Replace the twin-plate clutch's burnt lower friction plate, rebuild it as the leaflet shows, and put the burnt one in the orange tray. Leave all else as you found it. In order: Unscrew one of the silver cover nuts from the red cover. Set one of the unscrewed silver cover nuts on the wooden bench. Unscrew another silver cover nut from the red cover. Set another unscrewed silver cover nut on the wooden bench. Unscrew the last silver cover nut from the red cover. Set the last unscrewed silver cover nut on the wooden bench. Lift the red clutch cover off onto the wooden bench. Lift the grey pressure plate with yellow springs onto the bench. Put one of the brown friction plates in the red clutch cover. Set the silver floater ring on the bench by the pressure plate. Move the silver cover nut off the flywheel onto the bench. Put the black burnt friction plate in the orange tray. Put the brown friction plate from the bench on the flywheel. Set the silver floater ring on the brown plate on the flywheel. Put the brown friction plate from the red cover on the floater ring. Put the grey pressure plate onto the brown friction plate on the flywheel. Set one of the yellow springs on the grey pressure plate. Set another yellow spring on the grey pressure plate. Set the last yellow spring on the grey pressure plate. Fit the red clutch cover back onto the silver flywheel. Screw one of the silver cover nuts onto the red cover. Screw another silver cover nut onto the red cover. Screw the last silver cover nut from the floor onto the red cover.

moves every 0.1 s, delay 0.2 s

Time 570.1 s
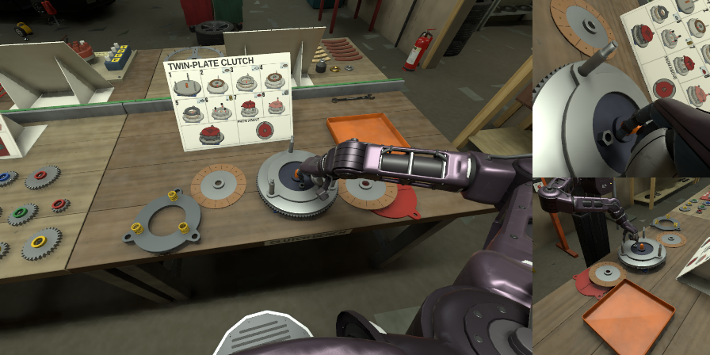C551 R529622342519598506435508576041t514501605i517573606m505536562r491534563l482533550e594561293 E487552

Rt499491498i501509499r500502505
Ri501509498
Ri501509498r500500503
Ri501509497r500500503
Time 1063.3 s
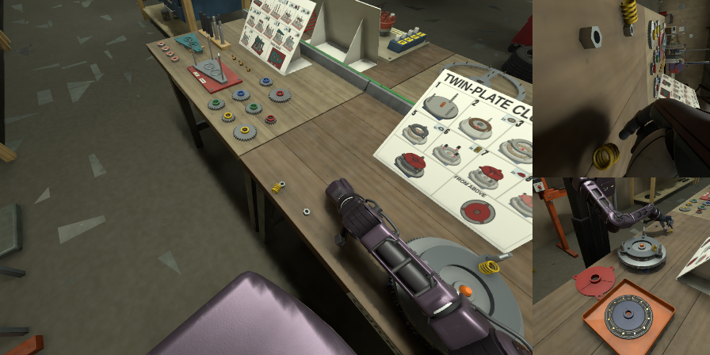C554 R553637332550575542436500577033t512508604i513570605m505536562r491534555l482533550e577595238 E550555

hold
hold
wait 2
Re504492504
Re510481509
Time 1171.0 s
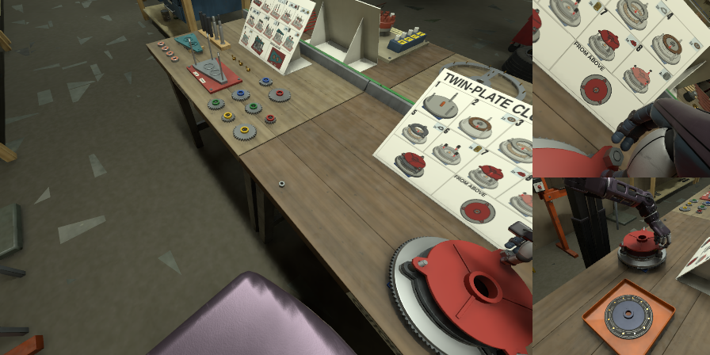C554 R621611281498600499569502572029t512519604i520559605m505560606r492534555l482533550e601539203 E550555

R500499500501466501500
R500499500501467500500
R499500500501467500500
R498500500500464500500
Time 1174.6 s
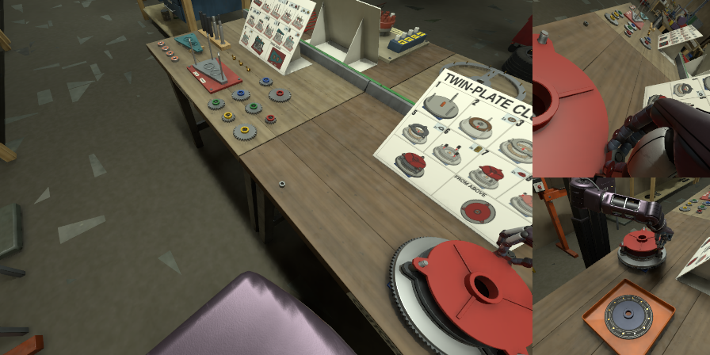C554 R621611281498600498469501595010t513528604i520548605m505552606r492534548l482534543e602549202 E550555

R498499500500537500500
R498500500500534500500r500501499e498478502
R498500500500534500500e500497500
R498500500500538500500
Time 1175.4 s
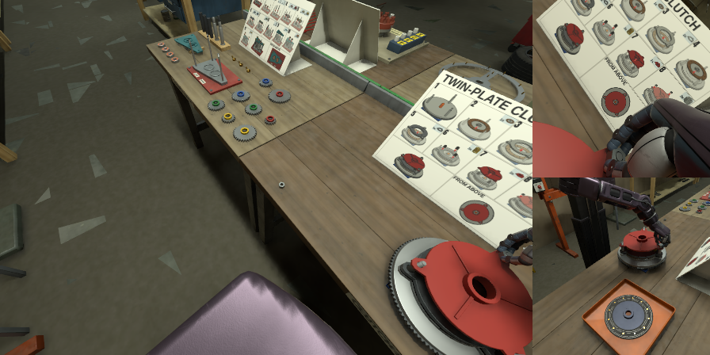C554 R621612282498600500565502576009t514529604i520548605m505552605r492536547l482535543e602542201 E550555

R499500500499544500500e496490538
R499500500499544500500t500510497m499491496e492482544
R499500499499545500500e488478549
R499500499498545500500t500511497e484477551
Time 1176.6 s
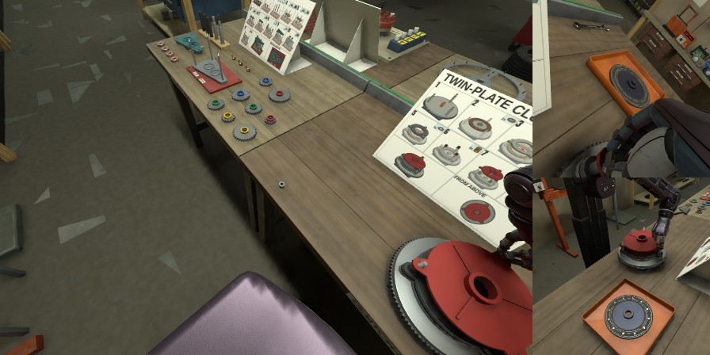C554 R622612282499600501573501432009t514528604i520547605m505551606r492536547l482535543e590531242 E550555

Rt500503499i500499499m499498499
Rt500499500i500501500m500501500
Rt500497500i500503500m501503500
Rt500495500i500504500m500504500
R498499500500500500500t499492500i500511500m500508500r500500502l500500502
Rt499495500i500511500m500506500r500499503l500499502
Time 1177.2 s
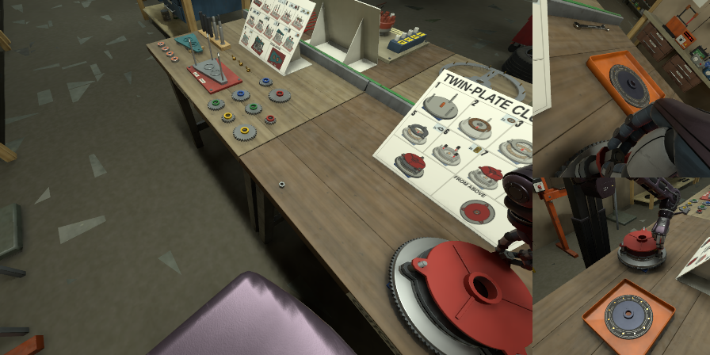C554 R622612282499600500573501432014t514525604i520550605m506554605r492536547l482535543e590531242 E550555

Ri500507501m500503500r500498506l500498505
Ri499501501r500499505l500499503
Rr500500503
Ri500499500r500500503l501500503
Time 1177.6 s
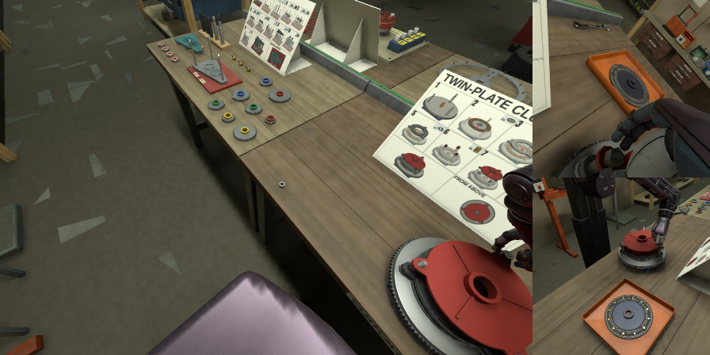C554 R622612282499600500573501432028t513519604i520561606m505560605r492534552l482533547e591531243 E550555

hold
hold
R499499500500478500500l500500501
R499500499500456500500
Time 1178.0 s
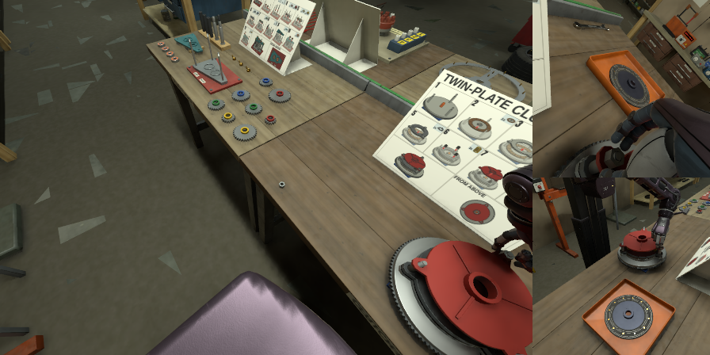C554 R622612282499600500573501432028t513519604i520560606m505560605r492534555l483533550e591531243 E550555

R498500498501445500500e520497453
R497500499501445501500e525516441
R499499500501445501500e525529434
R500499500501445500500e517528438
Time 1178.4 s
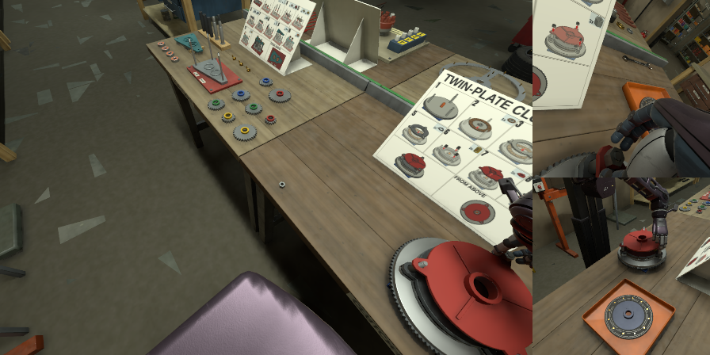C554 R621612282498600500600502494028t513519604i520560606m505560605r492534555l482533550e597530226 E550555

R500499499502444500500e510524444
R498500499501446500500e504514457
R499498499501453500500e500502473
R499499500501459500500e499496486
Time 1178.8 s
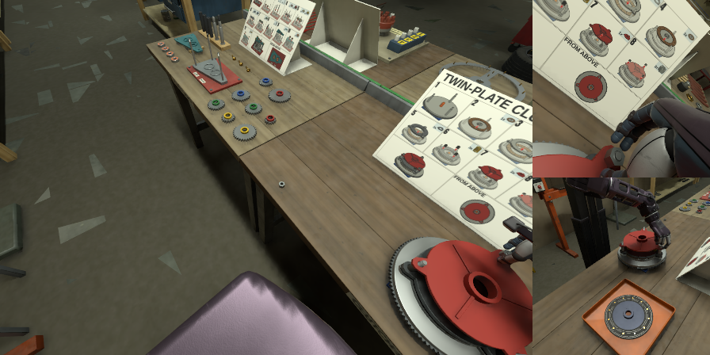C554 R621612282498600499581502559028t513519604i520560606m505560605r492534555l482533550e601538209 E550555

R499499501501464501500
R500499500501466500500
R501499500501468500500
R500500499501467500500
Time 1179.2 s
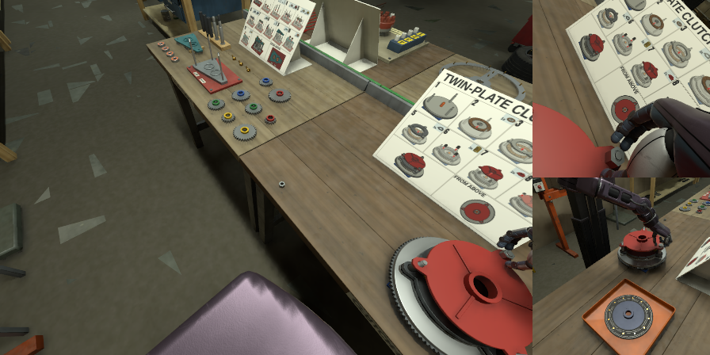C554 R621612282498600499536502593028t513519604i520560606m505560605r492534555l482533550e601538202 E550555

R499500499500463500500
R499500499501457500500
R498499501501451500500
R497500501501447500500
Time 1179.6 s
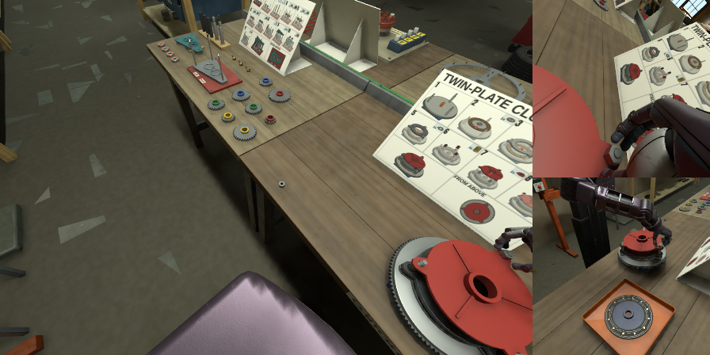C554 R622612281499600498488502599028t513519604i520560606m505560605r492534555l482533550e602546201 E550555

R497499501501452500500
R497499500500472501500e496504529
Re498498512
R499499499
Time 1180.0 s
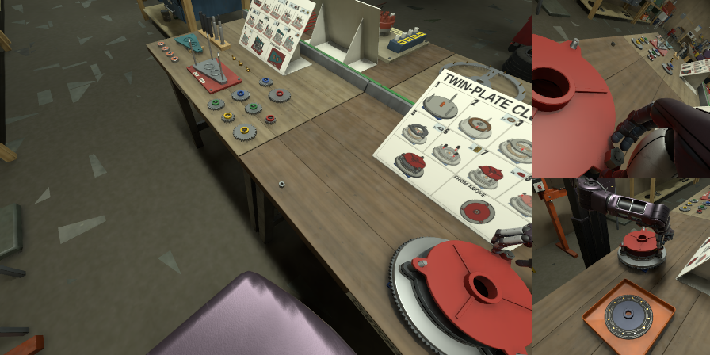C554 R621611281498600500429499570028t513519604i520560606m505560605r492534555l482533550e601555213 E550555

R499500500500500499500
hold
Rt500502501i500495500m500496500
R498499500t500509501i500494500m500494500
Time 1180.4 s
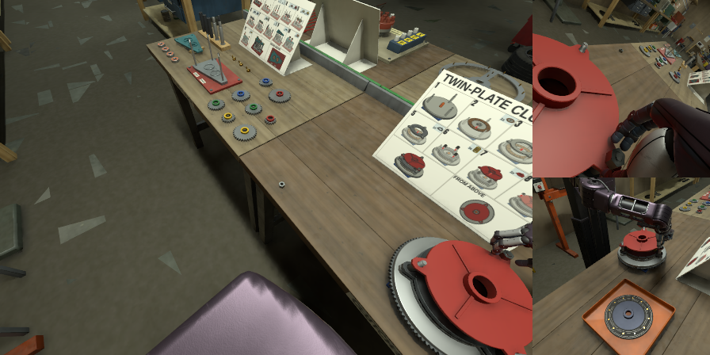C554 R621612281498600499427499568028t513519604i520560606m505560605r492534555l482533550e601555217 E550555

Rt500504501i500493500
Rt500506500i500494500m500494500
Rt500504499i499497499m500498499
Rt500509497i499495498m500496498r500500499l500500499
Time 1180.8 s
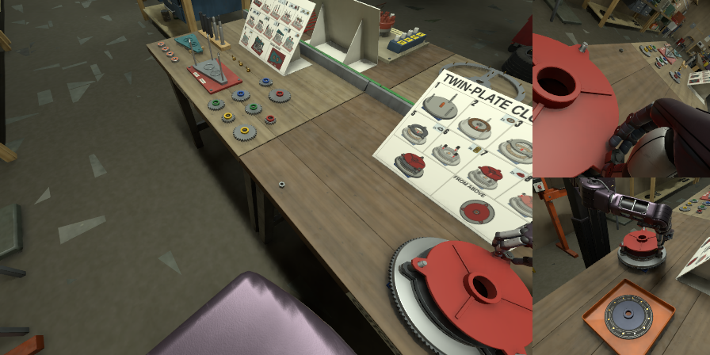C554 R621612281498600499427499568017t513525605i520553606m505554606r492534555l482533550e601555217 E550555

Rt500503500i500499500m500497500r499500500l500499500
Rt500503499i500499500m500498500
Rt500508497i499497499m500496498r500500499l500500499
Rt501513496i499495498m499494497r500500497l501500498
hold
Rt501513496r500500498l501500498
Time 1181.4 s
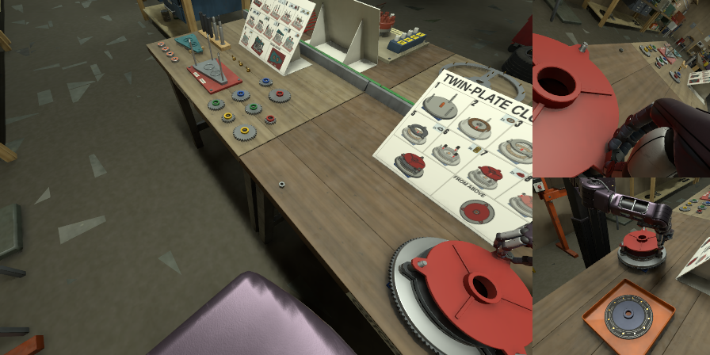C554 R621612281498600499427499568011t513528604i520549605m505552605r491534554l482532549e601555217 E550555

R499499501500507500500i499495499r500500498l500500498
R499499501499523500500r500500498l500500498
R498499500499537499500m500494497r500500498l500500498
R498499500500543499500e503485462
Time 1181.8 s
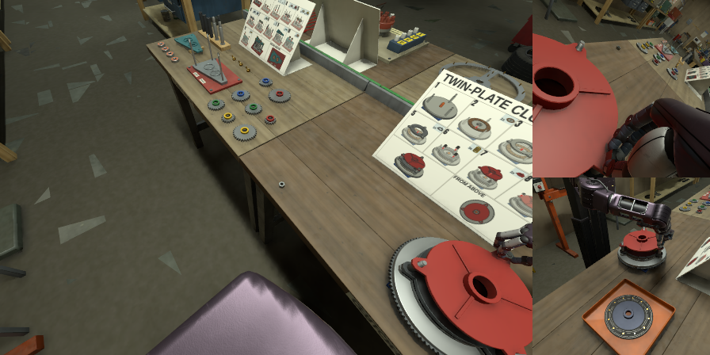C554 R621612281498600498436500577010t514528604i520549605m505552605r492534551l482532546e602555213 E550555

R499499500500544499500t499511496i499496498r500501498l500501498e501479469
R499500500500542500500e499476480
R499500501500540500500t499510497m500494498r500501498e499471492
R499499501500537500500t500511496i499495498l500501499e498470500
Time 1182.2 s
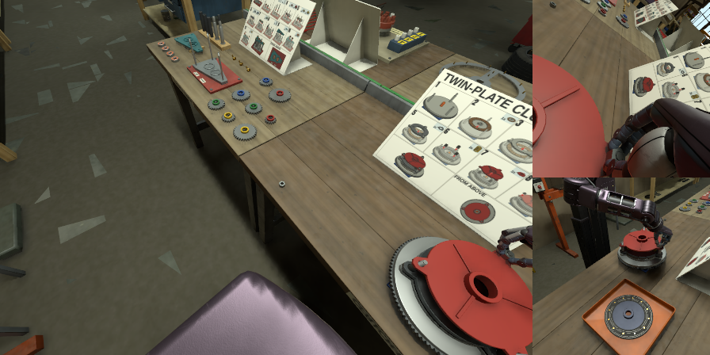C554 R621612281499600498492501600010t513529604i520549605m505553605r492534549l482533544e602547201 E550555

R499499500500533500500m500493497r500501499e498480502
R499500500500534500500t500512496r500501499e499498498
R499500500500539500500m500492497l500501499e501509500
R500499501500543499500
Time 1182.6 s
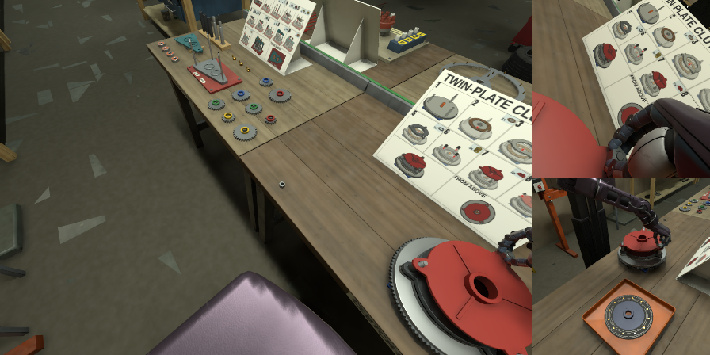C554 R621611281498600499539502592010t512529604i519549605m505553605r492535548l482534543e602538200 E550555

R500499501500544499500
R500499501500545499500
R500499500500545500500e499498531
R500499500499544500500e497494536
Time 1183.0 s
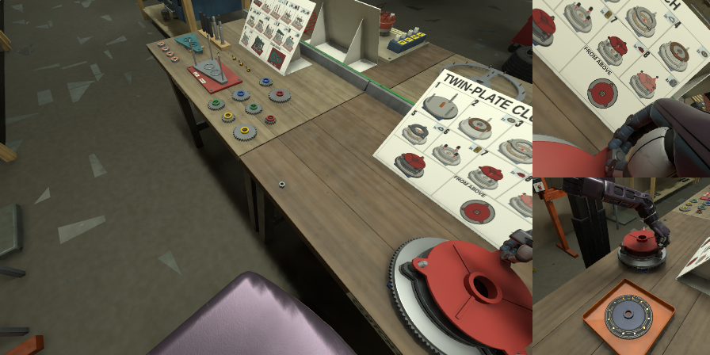C554 R621612282498600500581501559010t513529604i520549605m506553605r492535547l482535543e602542203 E550555

R500500500499545500500e493487542
R500500500499545500500e489481547
R500500499499544499500e484478549
R500500499499544499500e481481548
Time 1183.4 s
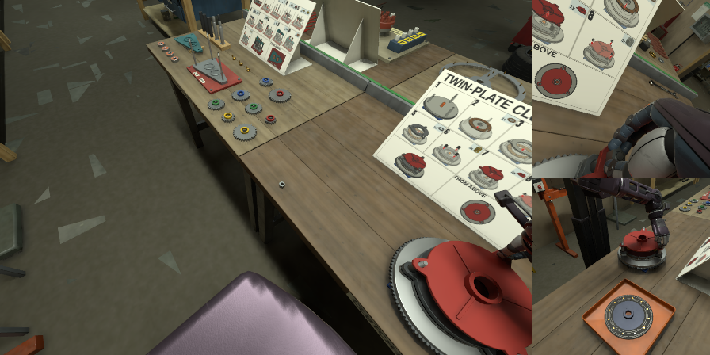C554 R621612282498600501600502491010t513529604i520549605m506553605r492535547l482535543e600538222 E550555

R499499499499545500500e478486546
R499499499499538500500e482494536
R498499499500521499500e490499519
R498499499
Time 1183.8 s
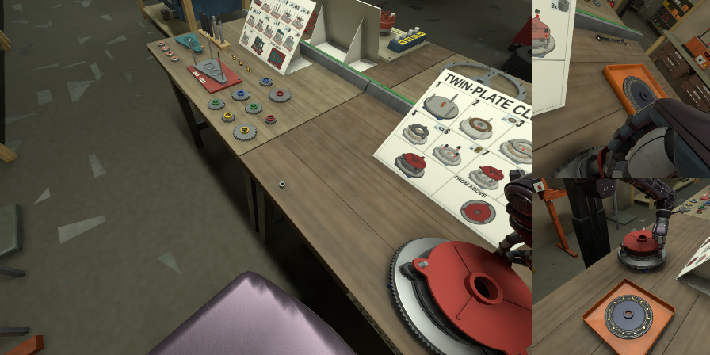C554 R622612282499600501581501441010t513528604i519549604m506552605r492535547l482535543e594532236 E550555

R498499499500500500500
hold
Rt501511497i500497499m499494498r500501500
Rt500504499i500499500m500497499
Rt500499500i500501500m500501500r500499500
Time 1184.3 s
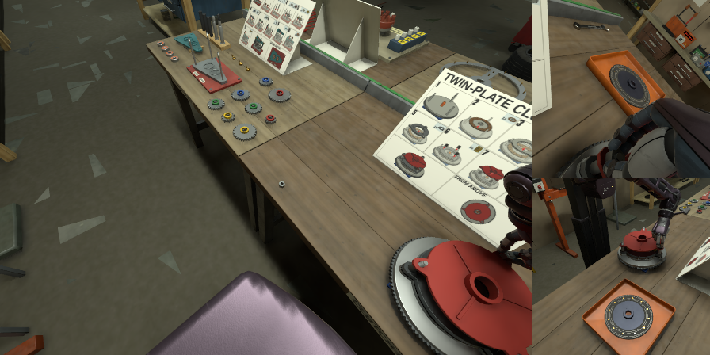C554 R622611282500600501573501432010t513528604i519549604m506552605r492535547l482535543e591532241 E550555

Rt500497500i500503500m500503500r500499500
Rt500496500i500505500m500505500
Rt499492500i500509500m500507500r500500502l500499503
Rm500504500r500499503
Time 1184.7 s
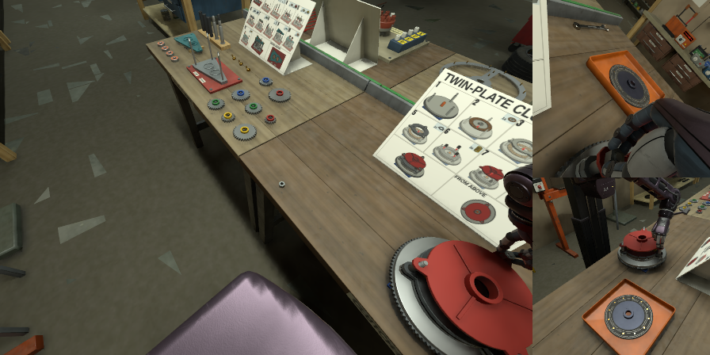C554 R622611282500600501573501432015t513526605i520551605m506554605r492535547l482535543e591532241 E550555

Rt500496500r500498504l501498505
Rt500499500i500502501r500499505l500500503
Rl500500503
Rr500501503
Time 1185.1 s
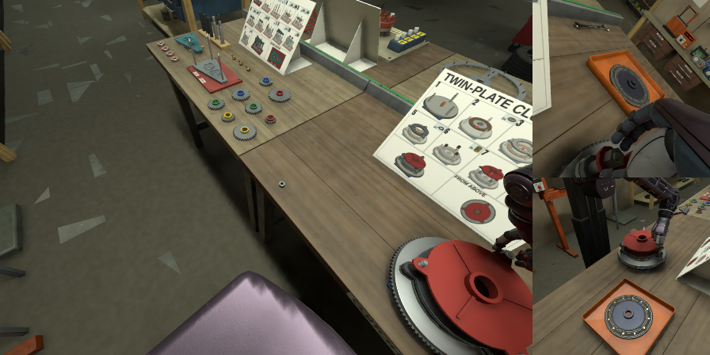C554 R622611282500600501573501432028t512519605i520559605m506559605r492534550l482534546e591532241 E550555

Rr500500502l501499502
hold
hold
R499499500500479500500
R499499499500457500500
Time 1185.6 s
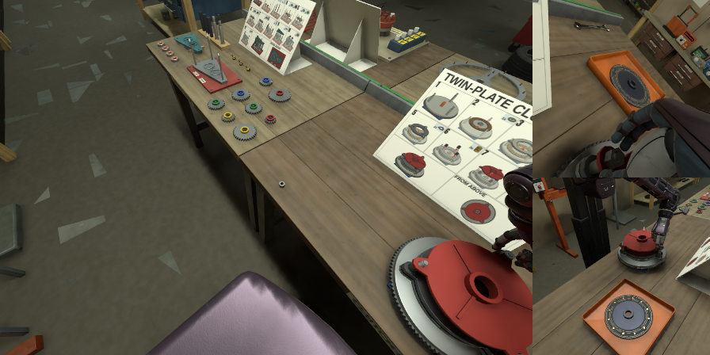C554 R622611282500600501574501432028t513519605i520560606m506559605r492534555l482533550e591532241 E550555

R498499498501445500500e516490459
R497500498501445501500e521508446
R498500500501444501500e523524437
R499500500501444500500e519534435
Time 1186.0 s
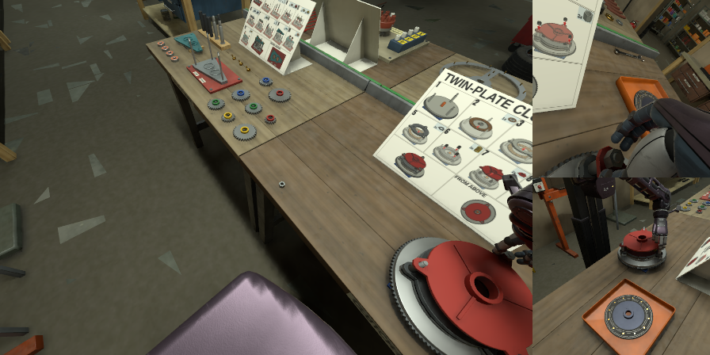C554 R622612281499600500599501484028t513519605i520560606m506559605r492534555l482533550e597530226 E550555

R500498500501446500500e510525445
R500499499501447500500e503511459
R499499499502453500500e500499474
R499499500502460500500
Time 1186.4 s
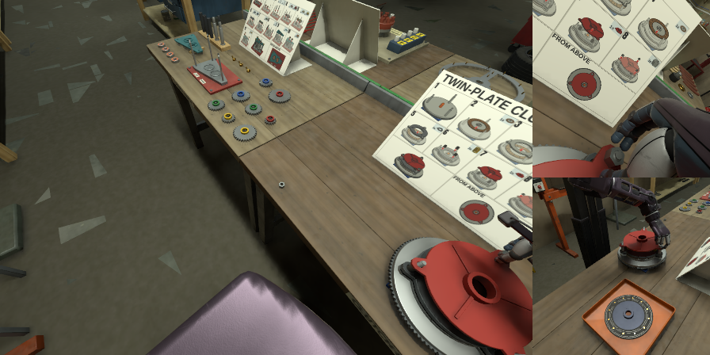C554 R621612282498600499581502558028t513519605i520560606m506559605r492534555l482533550e601539205 E550555

R499499500501465501500
R500499500501467500500e500505494
R501498500501468500500
R500500499500468500500
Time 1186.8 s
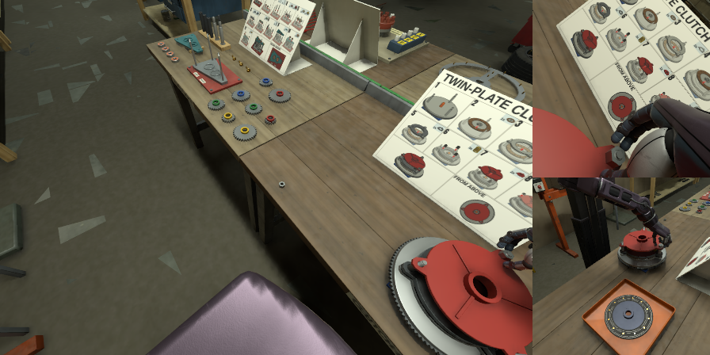C554 R621612281498600499542502591028t513519605i520560606m506559605r492534555l482533550e601537202 E550555

R499499500500465500500
R498500500501459500500
R498500500501452500500
R498500500501447500500e499519539
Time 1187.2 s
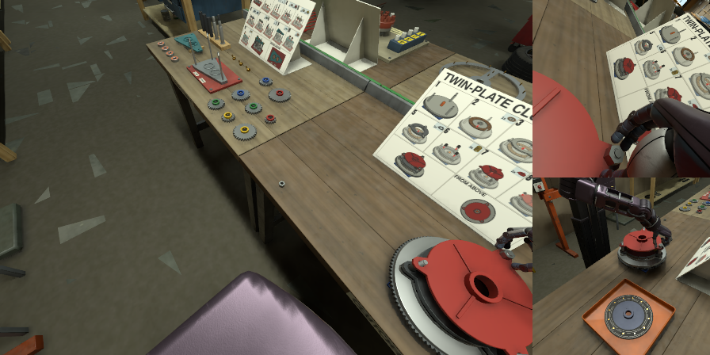C554 R622611281498600498491501600028t513519605i520560606m506559605r492534555l482533550e602548202 E550555

R498499501501450500500e496512546
R497499501501468500500e497506533
hold
hold
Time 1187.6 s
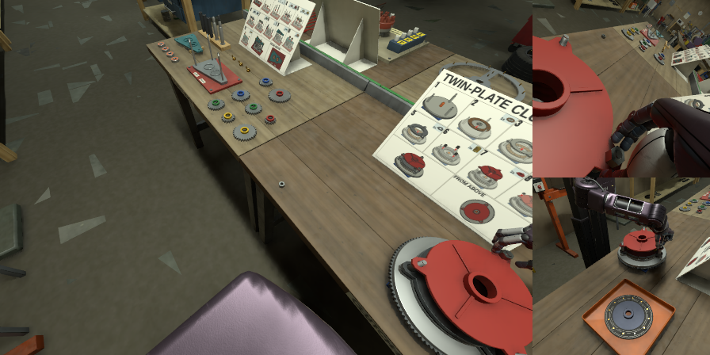C554 R621612281498600499434499575028t513519605i520560606m506559605r492534555l482533550e601554213 E550555

hold
hold
R499499501
R499499501
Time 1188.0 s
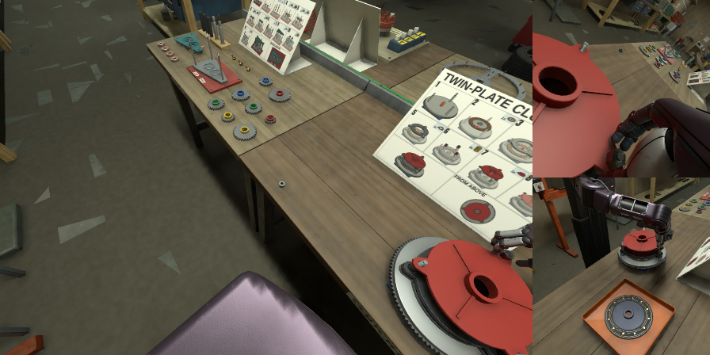C554 R621612281498600499427499568028t513519605i520560606m506559605r492534555l482533550e601554216 E550555

R500499501
hold
hold
hold
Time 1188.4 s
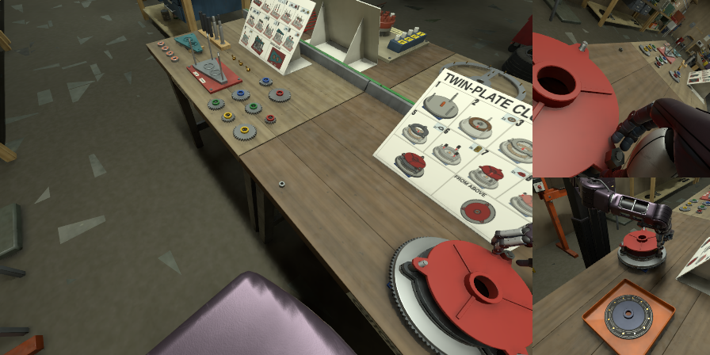C554 R622611281499600499427499568028t513519605i520560606m506559605r492534555l482533550e601554217 E550555

Rt500506500i500494500m500495500
hold
Rt500505500i500493500m500495500
Rt500504500i500495500m500495500
Rt500501500i500498500m500499500
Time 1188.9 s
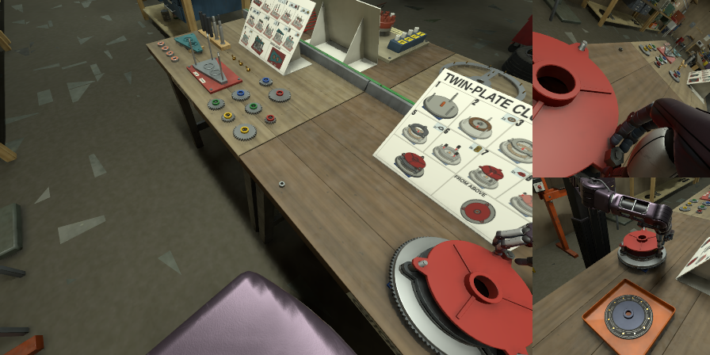C554 R621611281499600499427500568020t513523605i520555606m506556605r492534555l482533550e601554217 E550555

Rt500505499i499497499m500498499r500500499l500500499
Rt501510497i499495498m499496498r500500497l500500498
Rt500506498i499497499m500497499
Rt500506498i500496499m500497499l501500498
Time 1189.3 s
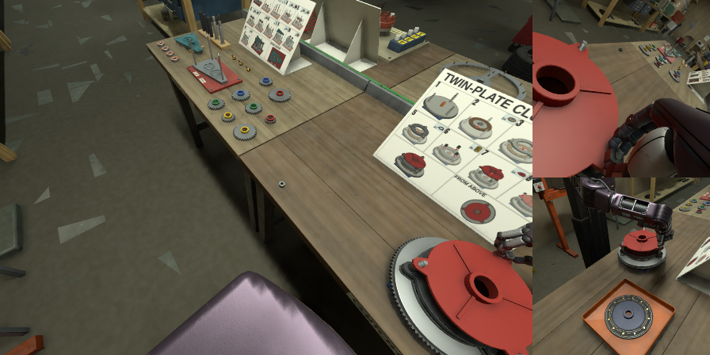C554 R621611281499600499427500568013t513527604i520552606m506553605r492534555l482533549e601554217 E550555

Ri499496498m500496498r500500498l501500498
Rt501507498i499494498m500495498r500500498
Rr500500498l500500498
Rr500500498l500500498
hold
Rt500508498i499495499r500501498l500501498
R499499500500503500500
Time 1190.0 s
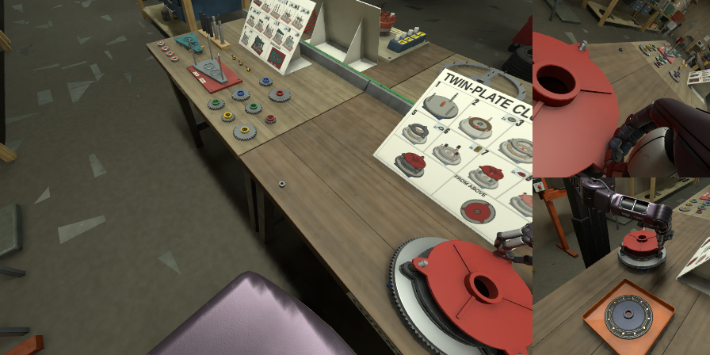C554 R621612281499600499427500568012t513528604i520551605m506553605r492533549l483533545e601554217 E550555

R498499500499519500500
R498499500499535499500
R498499500500542499500r499501499l500501499e503486462
R498500500501544500500t501509497m499495498
R499500501500543500500t501511497i499494498m499494498
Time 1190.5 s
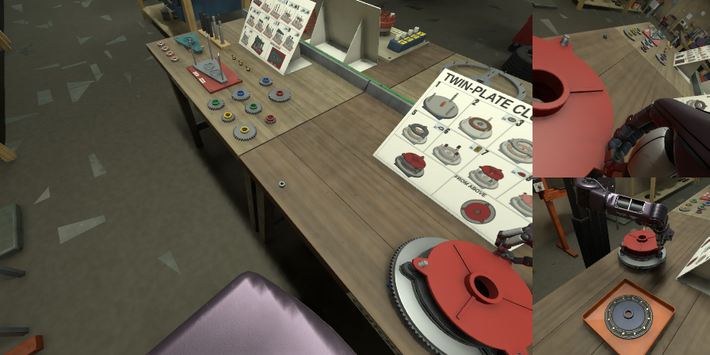C554 R621612281499600498452501588011t512528604i520550606m506553605r492534548l482534543e602551206 E550555

R499500501500541500500t502512496r500501499l500501500e499471490
R499500501500537500500e498466500
R498500500500533500500t501512496e498474503
R498500501500531500500e499493500
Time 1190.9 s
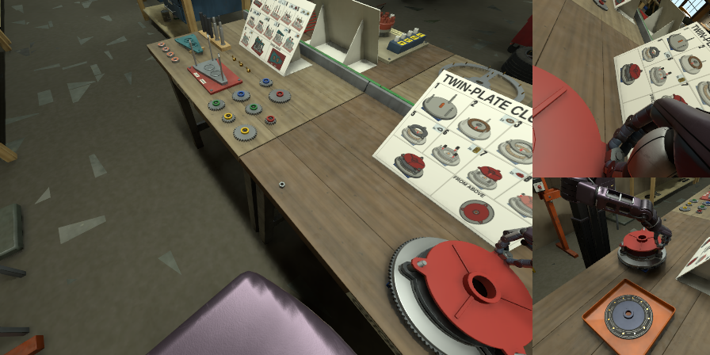C554 R621612282499600499509501600011t513528604i520550605m505552605r492535547l482535543e602541201 E550555

R498500501500536500500e500506499
R499500501500542500500
R500499501500545500500
R500499501499545499500
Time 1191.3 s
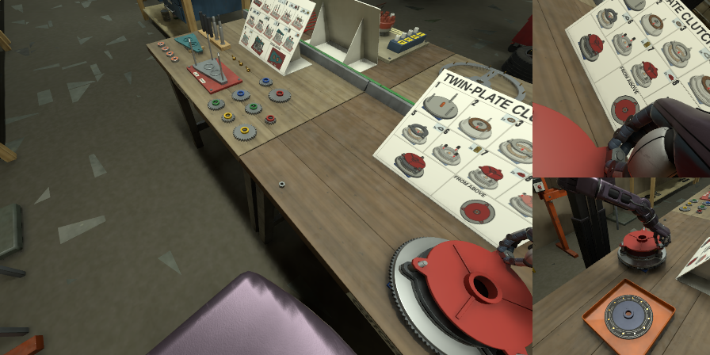C554 R621611282498600500555501584010t512529604i520550605m505553605r492536547l482536543e602539202 E550555

R500500501499545499500e500503528
R500500501500545499500e498498535
R500500501500544500500e494489540
R500500501499544500500e490483545
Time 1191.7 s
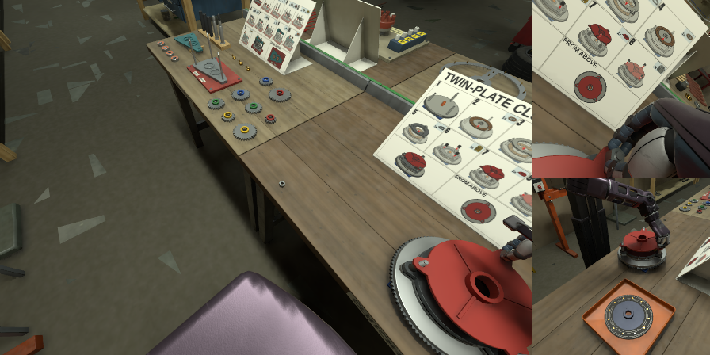C554 R621612282498600500591501542010t513528604i520550605m505552605r492536547l482536543e602541209 E550555

R500500500499545500500e485479549
R500500500499545500500e481479549
R500499500499544500500e478484548
R501499500499541500500e480493540
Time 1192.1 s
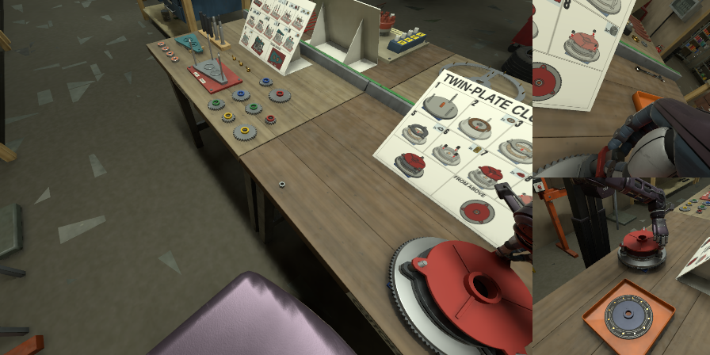C554 R621612282499600501598501481010t513528604i520549605m505552605r492536547l482536543e598536226 E550555

R500499500499526499500e488500523
R499499500500511499500e496502509
Re499501501
Rt502507498i500498499m500495498
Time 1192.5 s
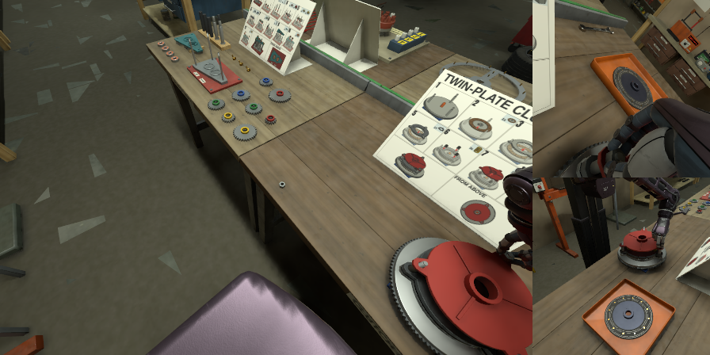C554 R622612282500600500574500432010t512528604i520549605m505552605r492536547l482536543e591532242 E550555

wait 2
Rm500496498
Rt501506499i499499500m500497499
Rt500502500i500499500m500499500
Rt500499500i500501500m500501500
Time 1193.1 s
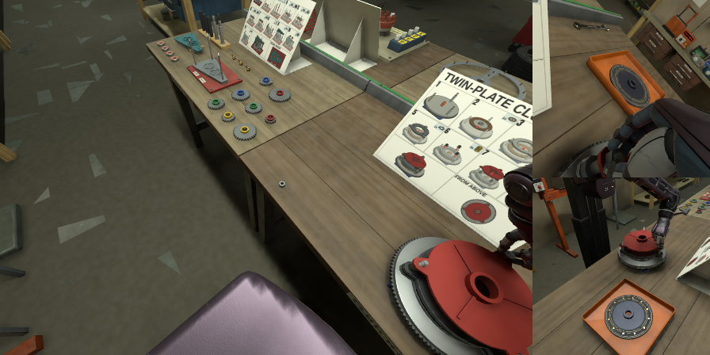C554 R622611282500600501573501432012t512526605i520549605m505553605r492536547l482536543e591532242 E550555

Rt500497500i500503500m500503500
Rt500495500i500505500m500505500
Rt501493500i500509500m500506500r500500503l500498502
Rt501495500r500499503l500499502
Rr500498506l500498505
Rr500500504l500499502
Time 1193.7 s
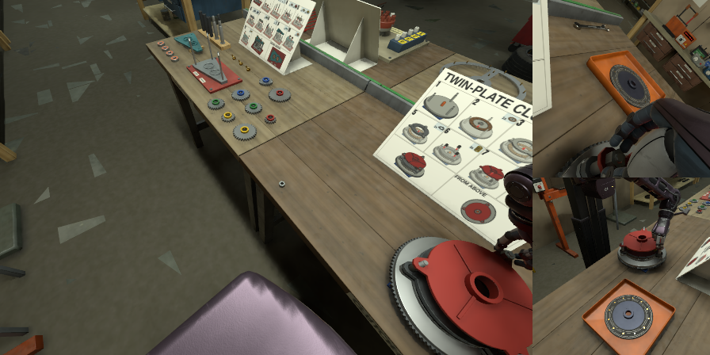C554 R622611282500600501573501432026t512520604i520558605m505559605r492535549l482534544e591532242 E550555

Rr500500503l501498503
Rr500500503l501500503
hold
Rl500500501
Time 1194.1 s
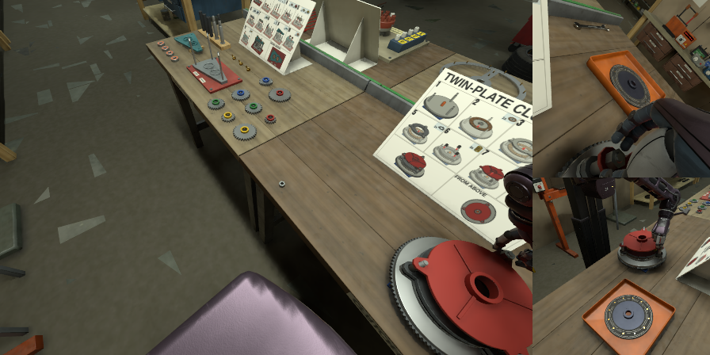C554 R622611282500600501573501432028t513519604i520559605m505560605r492534554l482532548e591532242 E550555

Rl500500501
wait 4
R499499499
hold
hold
R498499500
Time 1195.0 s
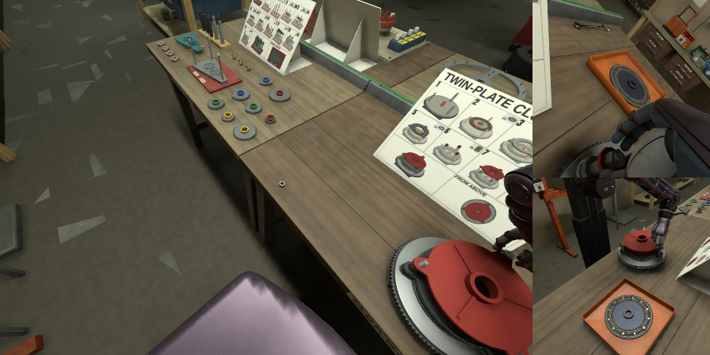C554 R622611282500600501573501432028t513519604i520559605m505560605r492534555l482533550e591532242 E550555

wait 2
R498499500500478500500
R498500499500456500500
R497499498500446501500e518493457
R498500498500445501500e523512444
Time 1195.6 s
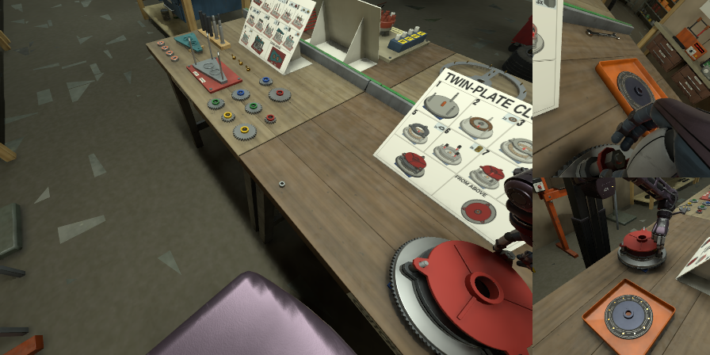C554 R622611281500600500585501448028t513519604i520559605m505560605r492534555l482533550e592530240 E550555

R498500500501445501500e523526436
R499500500502445500500e517531436
R499498499502445500500e509520446
R498499499501446500500e503511458
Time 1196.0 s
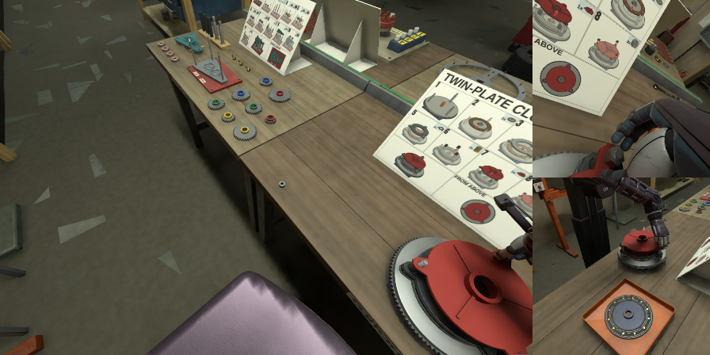C554 R621612282498600500595502532028t513519604i520559605m505560605r492534555l482533550e601536213 E550555

R498499500501452500500e501507471
R499500500501460500500
R500500500501464501500
R500499500501466501500
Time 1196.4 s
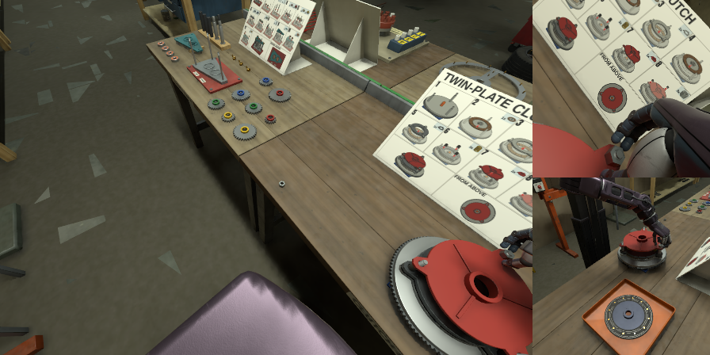C554 R621612281498600499553502585028t513519604i520559605m505560605r492534555l482533550e602539201 E550555

R501498500501468500500
R500499500501468499500
R499500499500465500500
R498500499500458500500
